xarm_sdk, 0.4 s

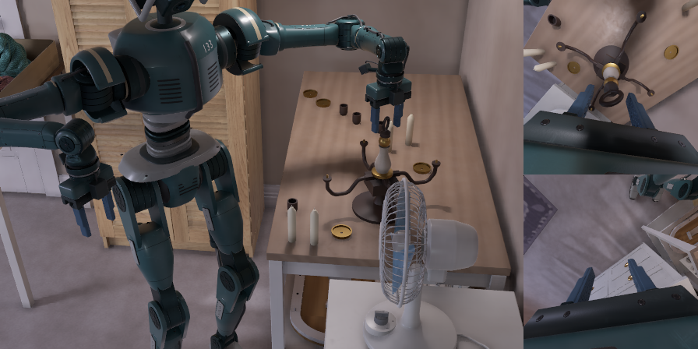R 316 -376 1082, 9 2 -100, -29 96 -1, 60. L 431 398 1091, 0 0 -100, 20 98 0, 58. Base. Camera 1464 -779 1940, -68 50 -54, 61 79 -3
right.set_servo_cartesian([316.2, -376.4, 1081.6, -179.7, 5.0, -163.1])
right.set_gripper_position(466)
left.set_servo_cartesian([430.8, 397.6, 1090.7, -179.9, 0.1, 168.3])
left.set_gripper_position(449)
base.move(0.0, 0.0, 0.0)

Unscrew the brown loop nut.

right.set_servo_cartesian([316.1, -376.4, 1081.6, -179.7, 5.0, -163.1])
left.set_servo_cartesian([430.9, 397.5, 1090.5, -179.8, 0.1, 120.9])
